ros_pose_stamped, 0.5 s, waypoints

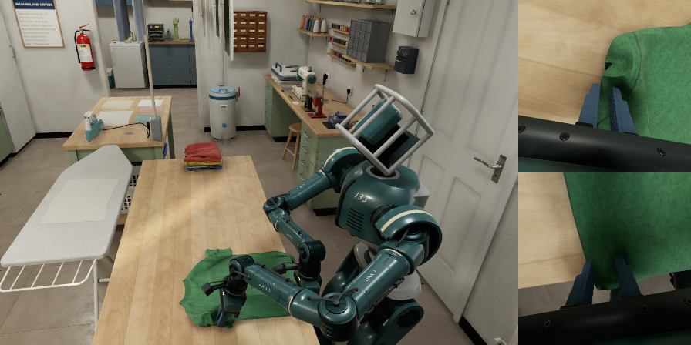R 305 136 896, 11 5 -99, 2 -100 -5, 28. L 565 155 898, 32 1 -95, 1 -100 0, 15. Base. Camera 604 913 1790, -17 -87 -46, -98 18 2
right_pose: {position: {x: 0.3049, y: 0.1362, z: 0.8960}, orientation: {x: -0.998, y: -0.007, z: -0.053, w: 0.026}}
right_gripper: {position: 0.0284}
left_pose: {position: {x: 0.5647, y: 0.1554, z: 0.8982}, orientation: {x: -0.987, y: -0.007, z: -0.160, w: 0.002}}
left_gripper: {position: 0.0147}
base: {forward: 0.0000, left: 0.0000, turn_left: 0.000}

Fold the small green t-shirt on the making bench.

right_pose: {position: {x: 0.3058, y: 0.1362, z: 0.8932}, orientation: {x: -0.998, y: -0.007, z: -0.053, w: 0.026}}
right_gripper: {position: 0.0285}
left_pose: {position: {x: 0.5648, y: 0.1574, z: 0.8952}, orientation: {x: -0.988, y: -0.007, z: -0.155, w: 0.003}}
left_gripper: {position: 0.0237}
base: {forward: 0.0000, left: 0.0001, turn_left: 0.000}
